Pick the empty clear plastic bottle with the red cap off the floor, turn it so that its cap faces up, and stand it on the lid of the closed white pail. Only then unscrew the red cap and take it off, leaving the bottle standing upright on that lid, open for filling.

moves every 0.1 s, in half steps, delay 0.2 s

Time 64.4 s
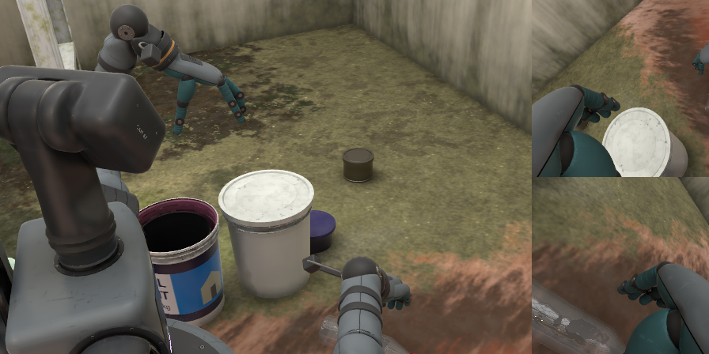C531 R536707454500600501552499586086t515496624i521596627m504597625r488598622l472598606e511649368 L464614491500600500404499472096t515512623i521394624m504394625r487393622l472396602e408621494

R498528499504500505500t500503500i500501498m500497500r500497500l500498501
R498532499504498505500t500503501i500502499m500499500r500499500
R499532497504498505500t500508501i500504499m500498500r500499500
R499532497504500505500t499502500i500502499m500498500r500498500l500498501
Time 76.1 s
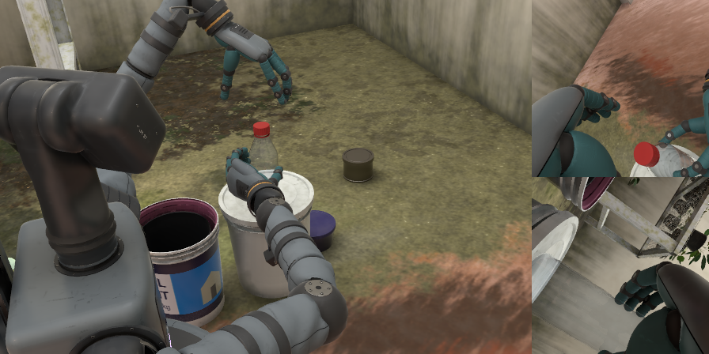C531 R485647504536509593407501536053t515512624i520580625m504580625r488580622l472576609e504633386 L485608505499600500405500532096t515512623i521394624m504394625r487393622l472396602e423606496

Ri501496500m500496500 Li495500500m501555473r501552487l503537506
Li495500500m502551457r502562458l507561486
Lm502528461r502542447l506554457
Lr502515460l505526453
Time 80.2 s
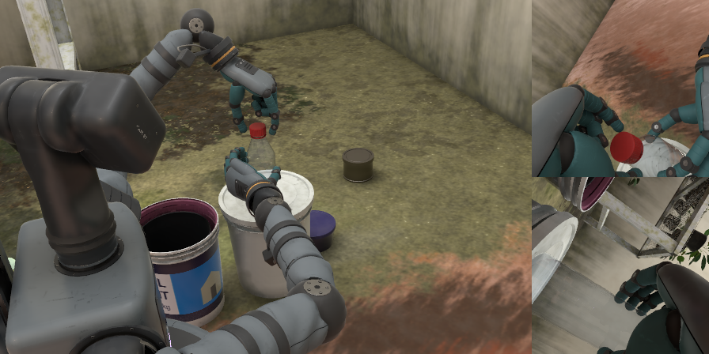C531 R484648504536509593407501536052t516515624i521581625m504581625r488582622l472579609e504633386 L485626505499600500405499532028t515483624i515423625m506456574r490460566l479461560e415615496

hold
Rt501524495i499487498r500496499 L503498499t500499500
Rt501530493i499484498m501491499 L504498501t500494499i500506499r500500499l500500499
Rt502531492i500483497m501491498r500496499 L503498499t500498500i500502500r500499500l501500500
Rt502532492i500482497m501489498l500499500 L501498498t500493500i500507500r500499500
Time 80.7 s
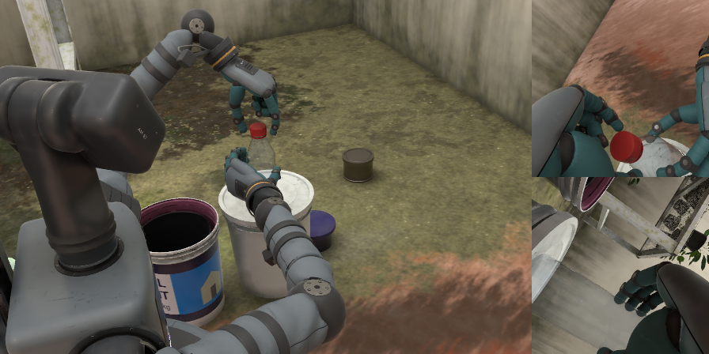C531 R484648504536509593407501536051t516515624i521580625m504580625r488580622l472576609e504633386 L485626506499600500405500532029t515484624i515422625m506456574r490460566l479461560e415615496

Lt500490500i500510500r500500501
Lt500492500i500509500
Lt501490498i501511498m500500499r500500498l500500499
Lt502480493i503519493m500500497r500500497l500500497
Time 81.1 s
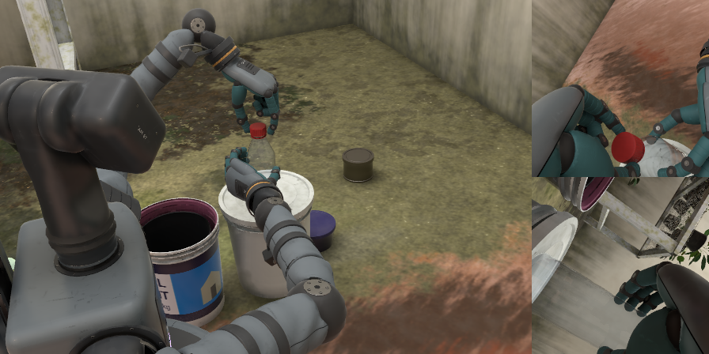C531 R484647504536509593407501536050t516515624i521580625m504580625r488580621l472576609e504633386 L486625506499600500405499532016t515475624i515432625m506456574r490460566l479461560e416615496

Rt501530493i500483498m500490498 Lt503472489i504526489
Lt503473490m500500497r500500497l501500497
Rt501528493i500484497m500491498 Lt504470490i505527490m500500497r500500497
L499498497501500498500t504471490m500500497r500500497l501500498
Rt501527494i499485498 Lm500500497r500500497l500500498
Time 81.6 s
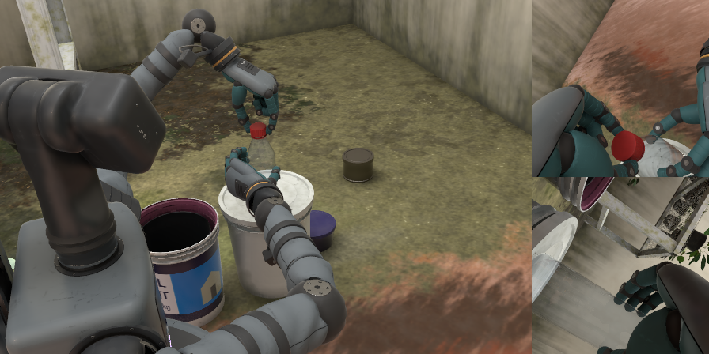C531 R484647504536509593407500536050t516515624i521580626m504580625r488580621l472576609e504633386 L486626506499600500405499532013t515473623i515434624m506456570r490460563l479461556e416615496

L499500497t501470489i491526489m500500497l500500498
Rt503530493i499483497m500490498 Lt504475490i488519491m500500497r500500497l500500498
Rt507530493m500489498l500496500 Lt504490496i494512493m500500497r500499497l500499498
L496498499500496500500t504497499i498511494m500500497
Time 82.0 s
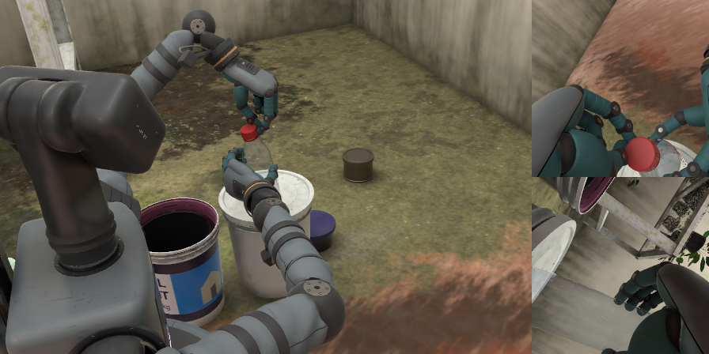C531 R483648504535509593407501535050t511515624i521579626m504581625r487582621l472577609e504633386 L486626505500600500405500532000t514450616i524450621m506456567r490460560l479461554e415615496

Rt508529493i499485497 L496498499500492500500t505499501i499510496m500499498l500499499
L497498498500490500500t504504503i497505499m500499498r499499499l500499499
L498498499500488500500t504508505i497501501
L497498501500484500500t506507505i499500501r499499499l500499499
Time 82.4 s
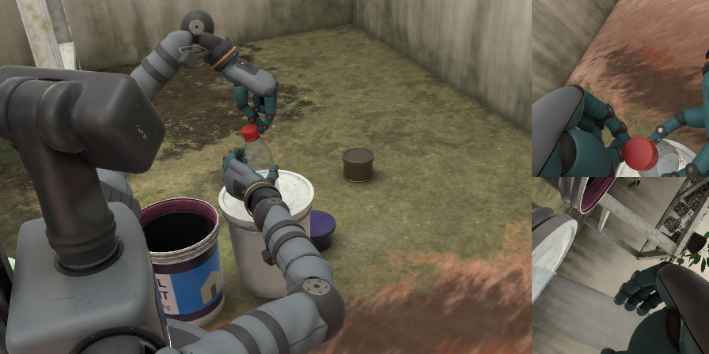C531 R483648504535509593406502535050t512515624i521579625m504580625r487582621l472576609e504633386 L486625505500600500404500529000t510450617i519449621m506456563r491459557l479460552e415615496

Rt507529494l500499500 L496500499500482500500t506508505i499499501r500498499
L497502498501480503500t506508505i499499501m500500502r500499500l500500501
L497502498501478503500t507509504i500499501m500501503r500500502
Rt508528494m500491499 L497500498500476500500t506514504i499493501m500501504r500501503l501501503
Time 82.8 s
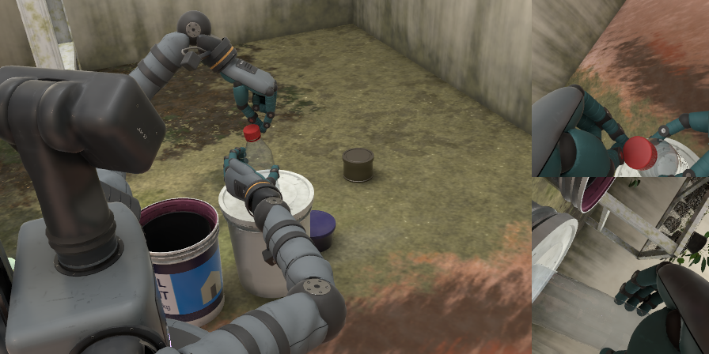C531 R484647504536509593407502536050t513515624i521579625m504580625r487581621l472576609e504633386 L486625505501600500401500517000t509452619i517447624m506455562r490458556l478458551e414616496

L498500499500476500500t506514505m500501510r500502509l501502507
L498500499500478500500t506517504i499492501
L497500498500482500500t504516503i499495501
Lt504516503r500500502l500500502
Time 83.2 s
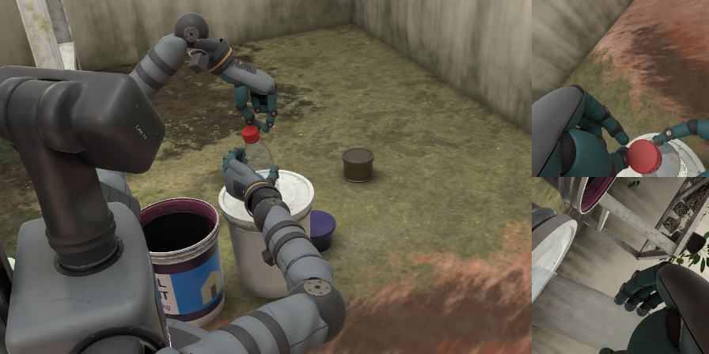C531 R483647504535509593406502535050t514515624i521579625m504580625r487581621l472576609e504633386 L486625505500600500400500499000t512459622i516441625m506457570r490459562l479460556e413617496

Lt504513502m500500501
Lt504509501
Lt503504501
R498498499500500500500 Lt501500500
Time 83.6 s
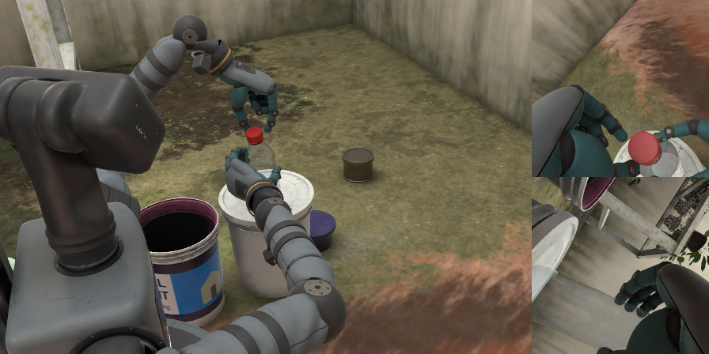C531 R484647504536509593407501536050t516515624i520579625m503579625r487579621l472575609e504633386 L486625505500600500400500494014t516476625i515437626m506457574r490460566l479461559e412618496

Lt499494500
R498500499 Lt498492499
Lt498493499
Rt501529493l501500500 Lt498495499
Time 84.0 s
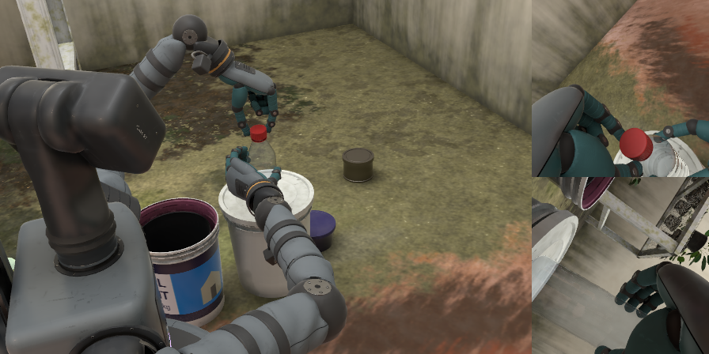C531 R485647504536509593407501536050t518515624i520580625m503579626r487579621l472575609e504633386 L486625505500600500400500494013t517475625i515437626m506457574r490460566l479461559e412618496

Lt499497499
Lt499500500i500497501m500500502
Rt500528494 Lt500511502i501485503m499498516
Lt500526502i503472502m498480539
Lt501535498i506467498m497452546
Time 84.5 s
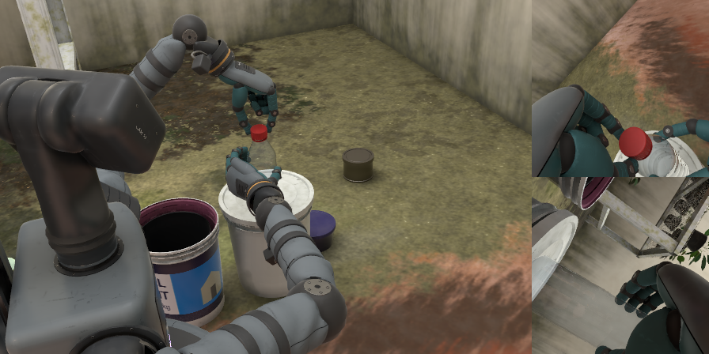C531 R485647504536509593407501536050t518515624i520580625m503579626r487579621l473575609e504633386 L486625505500600500400500494012t514473625i515434626m506457576r490460566l479461559e412618496

Lt501529496i506473495m501442532
Li506485496m502460511
Lm502479501
Rt500528494i501485498m501492498r501497500 Lm501492500
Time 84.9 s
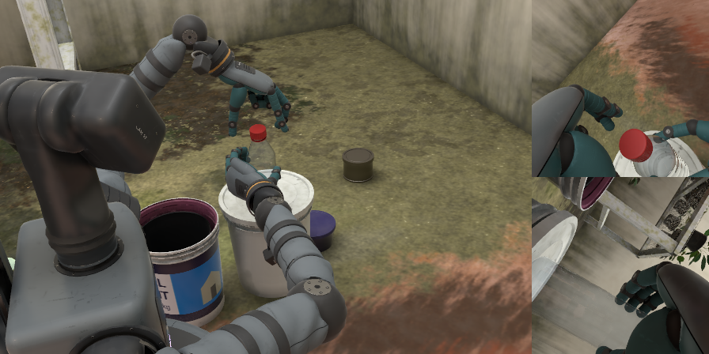C531 R484647504536509593407501536050t517515624i520580625m503579626r487579621l473575609e504633386 L486625505500600500400500494089t515508624i521401626m505406625r490460566l479461559e412618496

Lt500501500
hold
Rt499527494
hold
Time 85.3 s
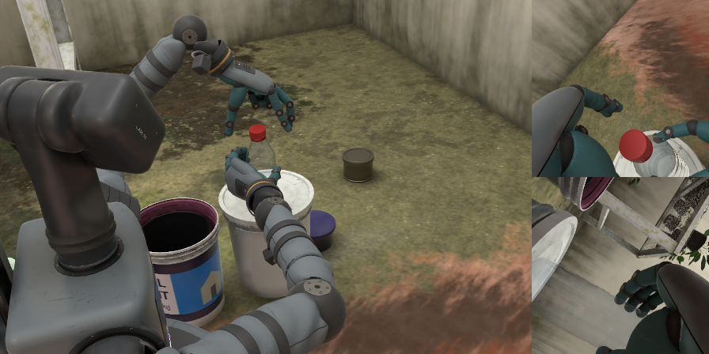C531 R484647504536509593407501536050t517515624i521580625m504579626r488579621l473575609e504633386 L486625505500600500400500494096t515512623i524398625m506394625r490460566l479461559e412618496

Lt500496501i500503500m500504500
L499498497503496499500t500491501i500508500m500510500
L498498496503494499500t500490501i500509500m500512500
L499498494506492499500t500492500m500511500
L497498493506490499500t499493500i500507499m500510500
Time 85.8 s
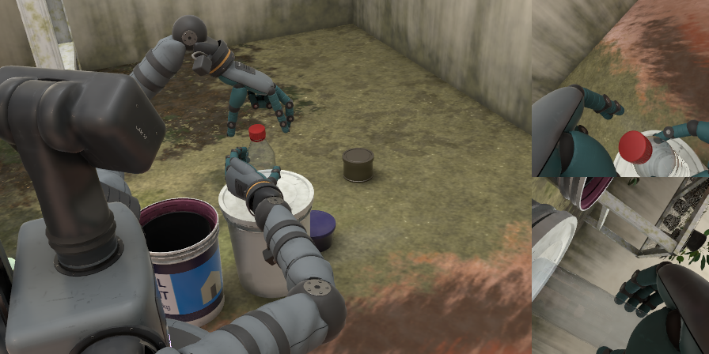C531 R484647504536509593407501536050t516515624i521580625m504579626r488579621l473575609e504633386 L486625505500600501400500492088t516506624i523405627m506401625r490460566l479461559e412618496

L498498492506490499500i500503499m500505500
L498498492507488500500t500494500i500503500m500505500
Rt498527494r500497500 L497498491508488498500t500495500i500505500m500505500
L497498491507488497500t500491500m500505500
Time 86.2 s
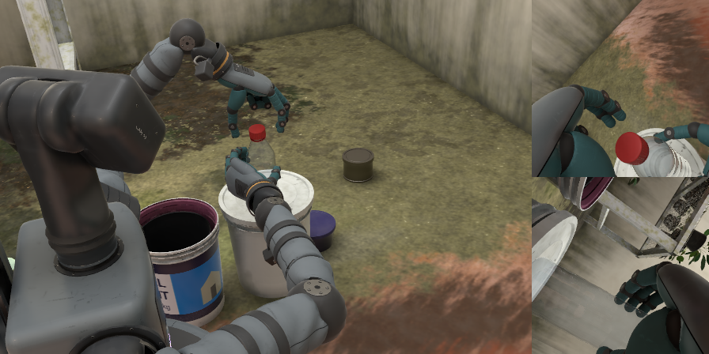C531 R484647504536509593407501536050t516515624i521580625m504579626r488579621l473575609e504633386 L485625504500600506401501484071t515497624i523412625m506411625r490460566l479461559e411619495

L498498492506490499500t500495500m500505500
L500498493504492501500t500492500i500505500m500505500
L499500494504492501500t500496500i500505500m500505500
L498500496504494501500t500496500i500505500m500505500
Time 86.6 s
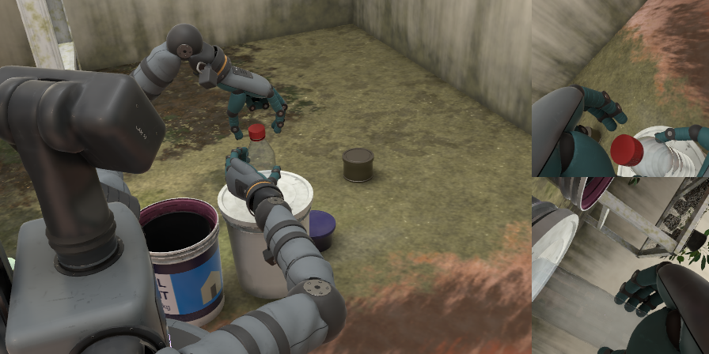C531 R484647504536509593407501536050t515515624i521580625m504580626r488580622l473575609e504633386 L485625502501599510403503476058t515490624i523416625m506417625r490460566l479461559e411619495

L498498496t500496500i500505500m500504500
L499498497t500496500m500503500
Lt500496500
Lt500501500
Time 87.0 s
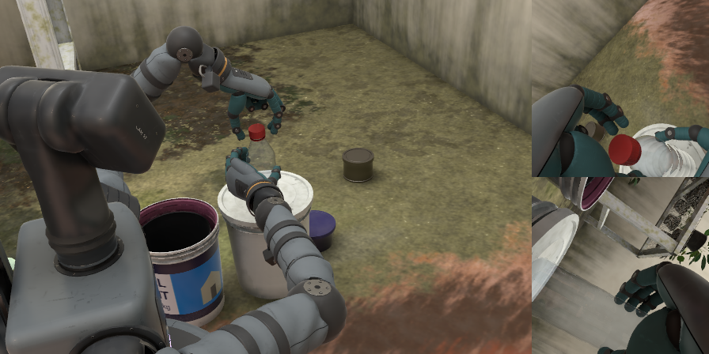C531 R484647504536509593407501536050t515515624i521580625m504580626r488580622l473575609e504633386 L485625502500599513404503473046t515484624i523423625m506423625r490460566l479461559e411619495

L500500500498500499500t500499500
L499500502495500497500
L499500504493500496500t500499500
L498498506t500495499i500503499m500503499r500500499
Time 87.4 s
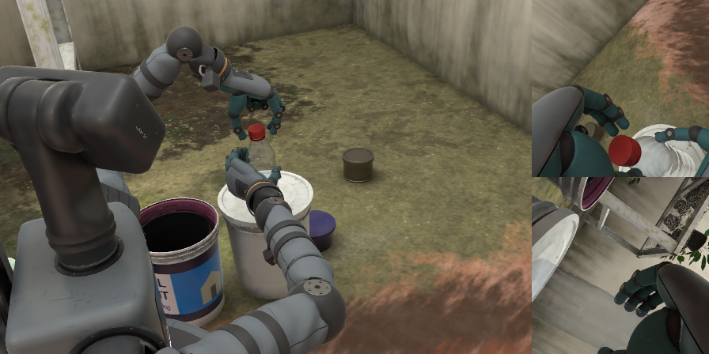C531 R484647504536509593407501536050t515515624i521580625m504580626r488580622l473575609e504633386 L485625502501599511404504473043t515483624i523424625m506424625r490460566l479461559e411619495

L499498504498500499500t500499500i500501500m500501500r500500501
Lt500495500i500502500m500502500r500500499
Lt500500501i500499500m500500501r500500501
Lt500495500i500502500m500503500r500500499l500500499
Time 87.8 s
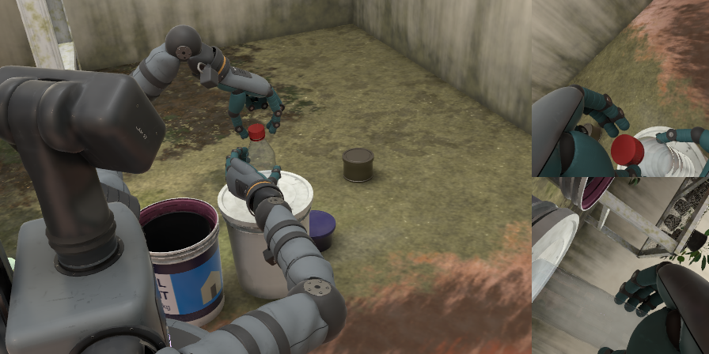C531 R485647504536509593407501536050t515515624i521580625m504580626r488580622l473575609e504633386 L485625503502600508404505473039t515480624i523426625m506426625r490460566l479461559e410620495

Lt501491498i500505499m500505498r500500497l500500497
Lt501488497i500507499m500506498l501500497
Li500506499m500505499r500500497
Lt501492499r500500497l501499498
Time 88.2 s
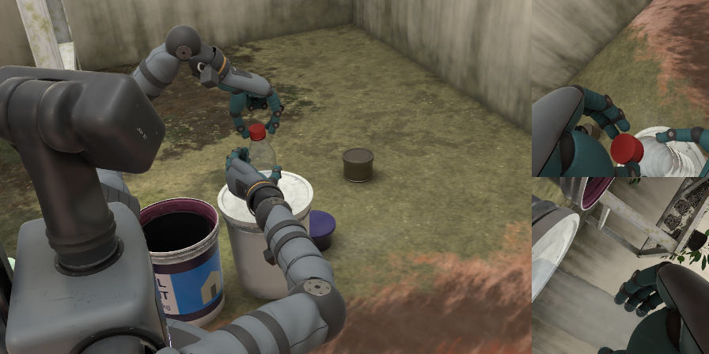C531 R485647504536509593407501536050t515515624i521580625m504580626r488580622l473575609e504633386 L485625503502600509404504473031t515475624i523429625m506430624r490460564l478461558e410620495

Li500503500m500503500l501499498
Lt501492499r500500497l500500498
Lt501491498i499504500m500504500r500500497l500500498
Lt501490497m500504499l500500498
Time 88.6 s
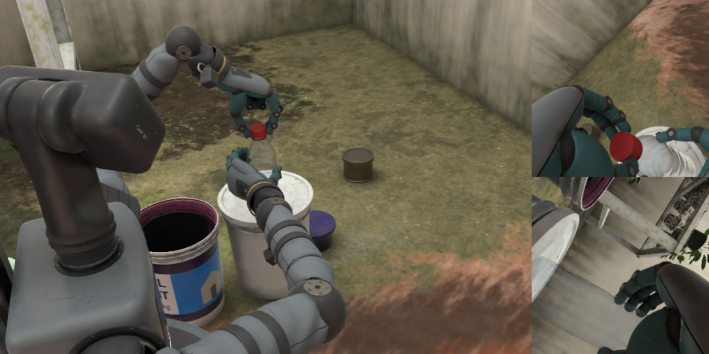C531 R485647504536509593407501536050t515515624i521580625m504580626r488580622l473575609e504633386 L485625503502600509404505473026t515473624i524432625m506432624r490460561l479460555e410620495

Li499505499r500499497l500499498
Lt501489498m500504499l500499498
Rt500523496i500488499m500492498 Li500504499
Rt500510499i500495500m500497499r500499500 Lr500499499l500499499
Rt500499500i500501500m500501500r500501500
Rl500501500
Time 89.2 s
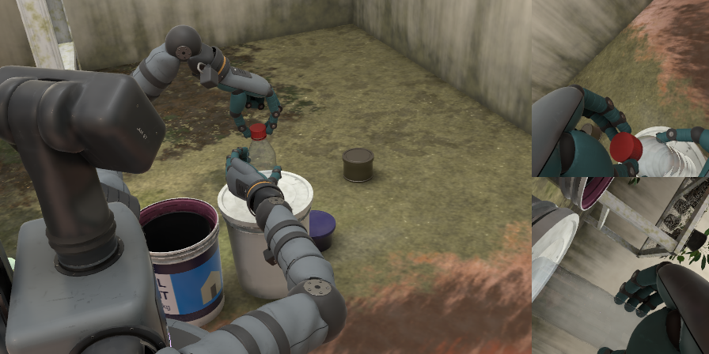C531 R485647504536509593407501536051t515514625i521580625m504580626r488580622l473575609e504633386 L485625503502600509404505473025t515473624i523433625m506433625r490459557l478459551e410620495

Rt499500500i500502500m500502500r500502500l500503500 Lr499498499
Rt499500500i500502500m500503500r500503500l500504500
Rt500497500i500505500m500505500r500505500l500506500
Rt500493500i500508500m500507500r500507500l500510501
Ri500505500m500504500r500505500
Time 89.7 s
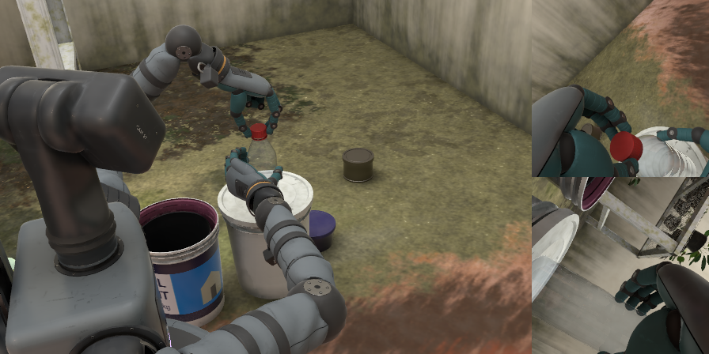C531 R484647504536509593407501536057t515510625i521583625m504583626r488582622l473578609e504633386 L485625503502600509404505473025t515472624i524432625m506433625r490457556l478458551e410620495

Rt500497500i500501500
Rt500501500l500502499
hold
hold
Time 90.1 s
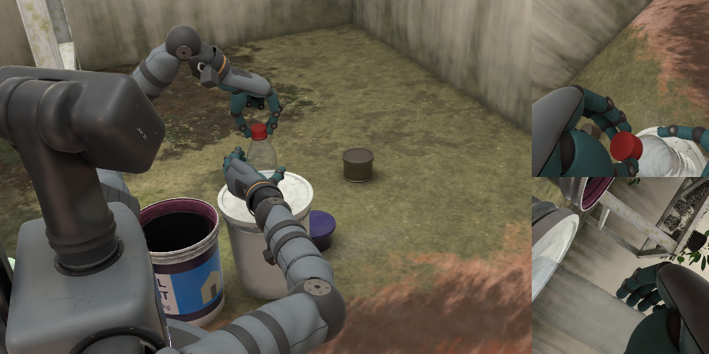C531 R484647504536509593407501536068t515505625i521588625m503588626r488588622l473588610e504633386 L485625503502600509404505473025t515472624i524432625m506433625r490457556l478458551e410620495

Rl499503499
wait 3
L500500500
L502500501497500501500
L501500503496500502500
L501500503496500502500
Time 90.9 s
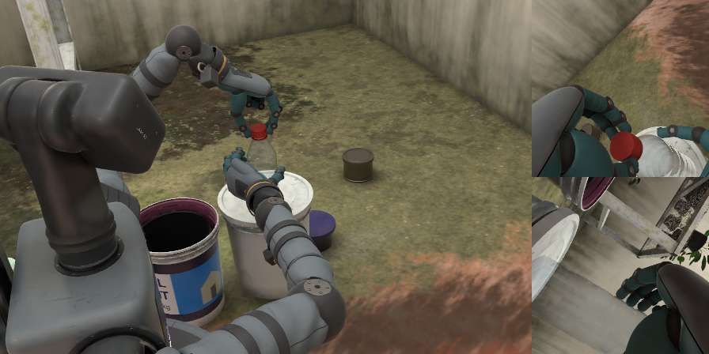C531 R484647504536509593407501536067t515506625i521587625m503588626r488588622l473587610e504633386 L485625503502600509404505473025t515472624i524432625m506433625r490457556l478458551e410620495

L501498503494500501500
L499498504494500501500
L499498504494500501500
L501498503494500501500
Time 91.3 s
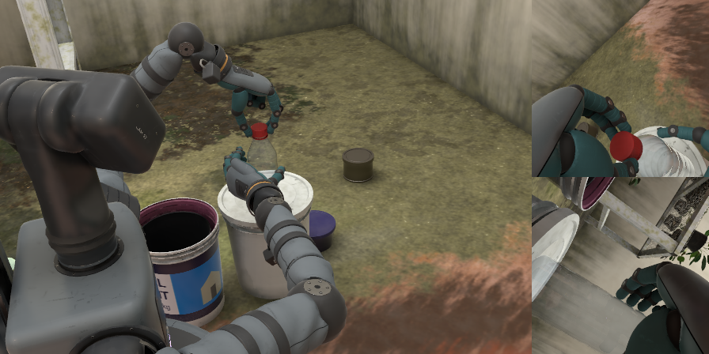C531 R485647504536509593407501536067t515506625i521587625m503588626r488588622l473587610e504633386 L485625504501600505404502473025t515472624i524432625m506433625r490457556l478458551e411619495

L501498503496500502500
L499498502496500502500t502490497i499505499m500505498
L499498502
hold
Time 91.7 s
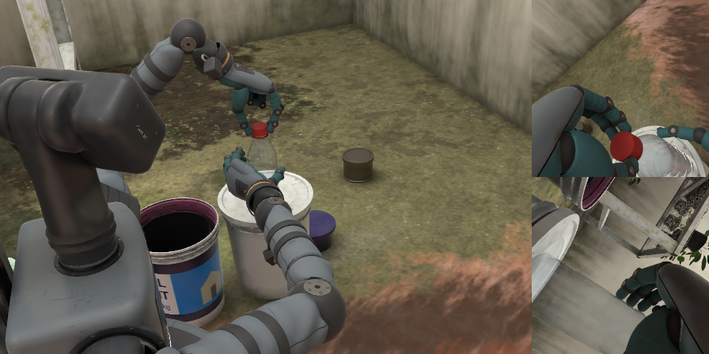C531 R484647504536509593407501536067t515506625i521587625m503588626r488588622l473587610e504633386 L485625505500600501404500472025t515472624i524432625m506433625r490457556l478458551e412618496

hold
hold
hold
hold
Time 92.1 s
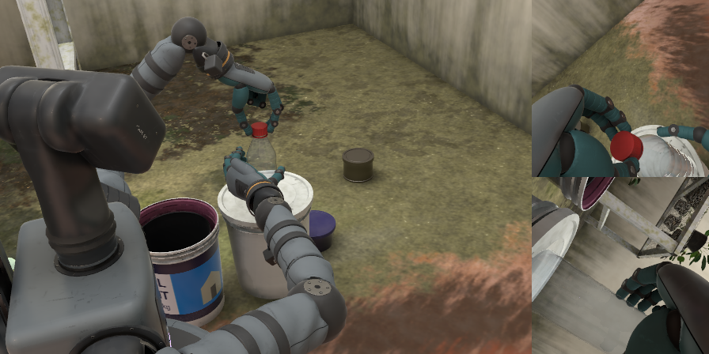C531 R484647504536509593407501536067t515506625i521587625m503588626r488588622l473587610e504633386 L485625505499600499404499472025t516472624i523432625m506433625r490457556l478458551e412618496

hold
L499500497
L499502497t500490498
hold
L498502499
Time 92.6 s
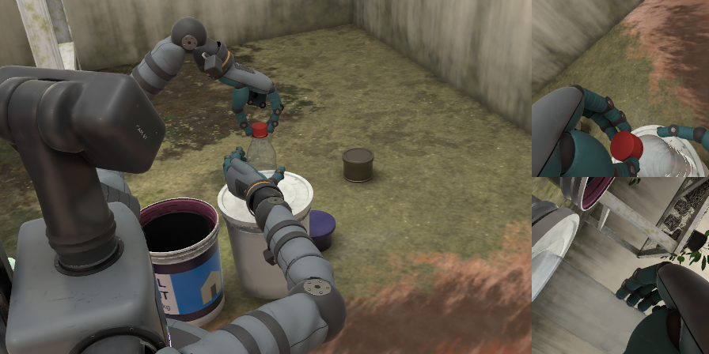C531 R484647504536509593407501536067t515506625i521587625m503588626r488588622l473587610e504633386 L485625505499600500404499472025t516472624i523432625m506433625r490457556l478458551e412618496

hold
L500498500
hold
hold
hold
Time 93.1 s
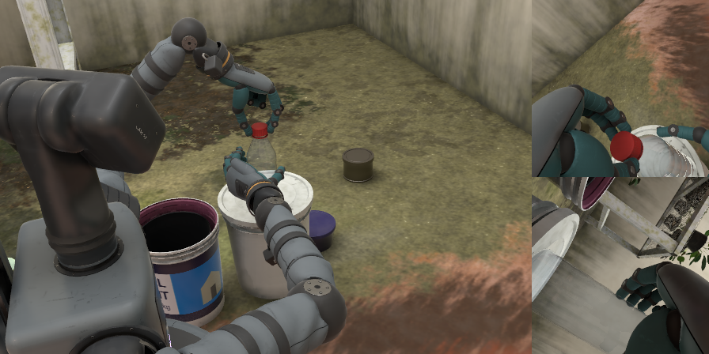C531 R485647504536509593407501536067t515506625i521587625m503588626r488588622l473587610e504633386 L485625505499600500404499472025t516472624i523432625m506433625r490457556l478458551e412618496

hold
Lt499490497
Lt499488497m500506498
L498500499501500498500t500481494i499509498m500509497r500500501
L498500499502500497500t501479493i499510497m500510496
L496498499503500495500t502478493i499511497m499511496
Lr500500499
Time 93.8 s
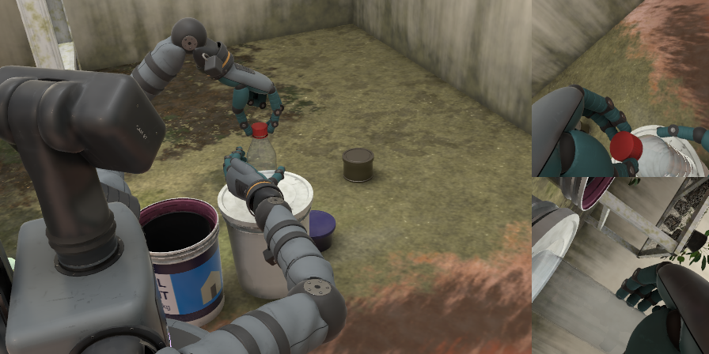C531 R484647504536509593407501536067t515506625i521587625m503588626r488588622l473587610e504633386 L485625505500600500404500472024t515472624i523433625m506433625r490457556l478458551e412618496

hold
L499498497501500498500
Ri500499500r500498500l499501499 L498498499
Rt500506500i500496500m501498499
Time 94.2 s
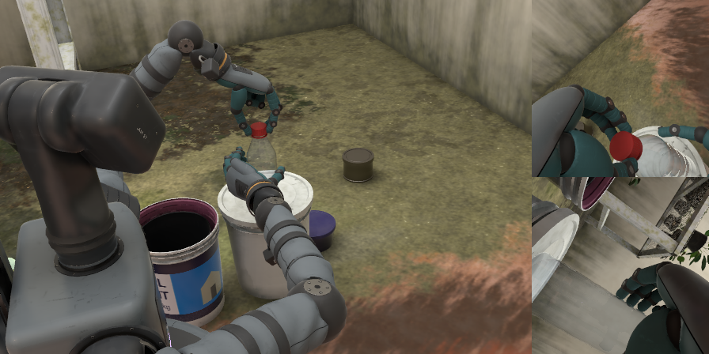C531 R484647504536509593407501536067t515506625i521587625m503588626r488588622l473587610e504633386 L485625505502600501404502472023t515472624i524433625m506433625r490457556l478458551e411619495

Rt500501500i500498500r500499500l499503499
Rt500504500i500497500m500498500r500499500l499503499
Rt500510499i500494500m500496500r500497500l499501499
Rt499500500i500499500m500500501l499501499 L500500500
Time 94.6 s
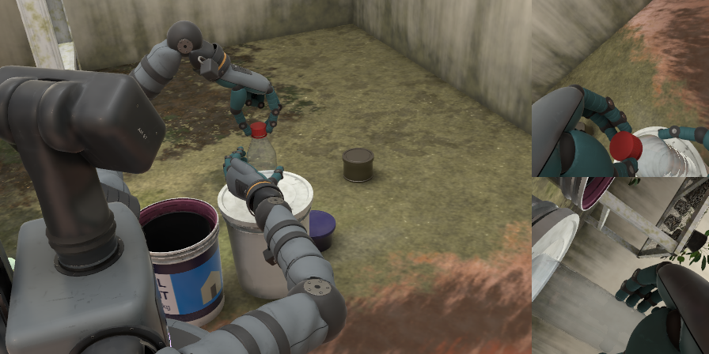C531 R484647504536509593407501536062t515509625i521585625m504586625r488587622l473585610e504633386 L485625505502600502404503472023t515472624i524433625m506433625r490457556l478458551e411620495

Rt500507500i500495500m500497500r500494500l499499499
Rt499498500i500500501m500499500r500499500l500502499
Ri500499500m500498500r500498500l499507498
Rt500502500i500498500l499503498
Rt501512499i500493499m500497500l499498498
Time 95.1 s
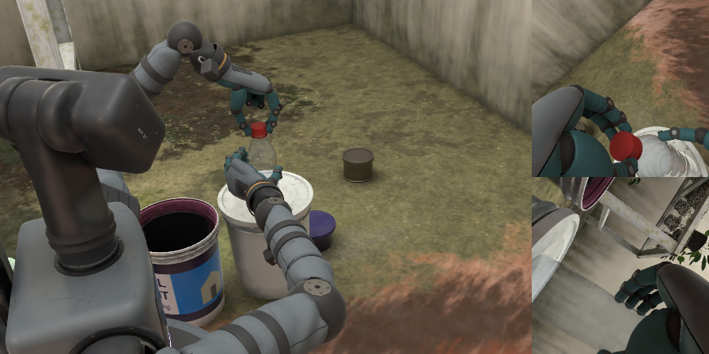C531 R485647504536509593407501536056t515512625i521582626m504583625r488582622l473581611e504633386 L485625505502600501404503472023t515472624i524433625m506433625r490457556l478458551e410620495

Rt501521497i500489499m500495499r500497500
Rt501524496i500488499m500494499
Rt501524496i499486499m500493499r500496499l499500499
Ri499485498m500492499l499498500
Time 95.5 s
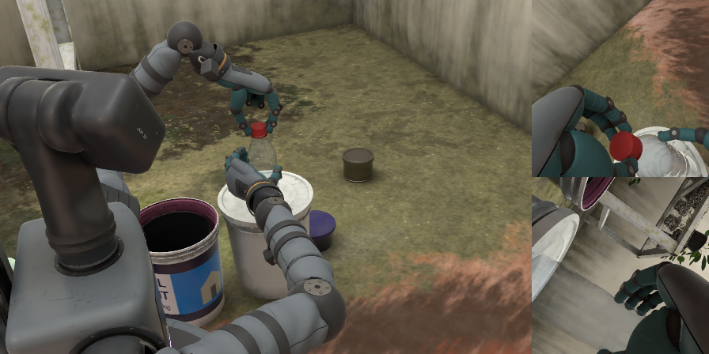C531 R485647504536509593407501536053t515513624i521581625m504582625r488582622l473579610e504633386 L485625505502600501404503472023t515472624i524433625m506433625r490457556l478458551e410620495

Rr500496499
Rl500498500
hold
hold
L499498497500496500500
